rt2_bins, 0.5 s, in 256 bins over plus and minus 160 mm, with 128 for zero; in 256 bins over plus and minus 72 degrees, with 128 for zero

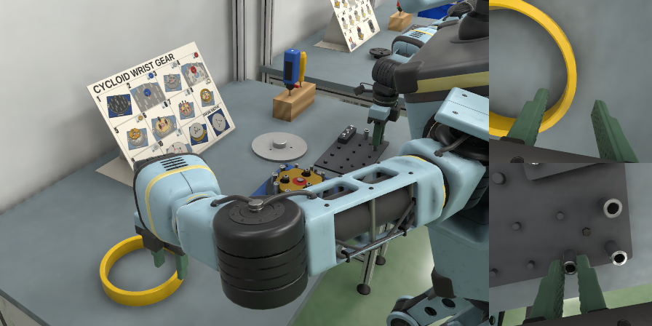R 297 -298 42, 0 0 -100, 0 -100 0, 15. L 459 431 67, 0 0 -100, -100 0 0, 47. Base. Camera 12 855 688, 46 -70 -54, -84 -54 0

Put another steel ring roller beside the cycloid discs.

0 129 128 151 128 128 128 255 128 128 128 128 128 128 146 128 128 128
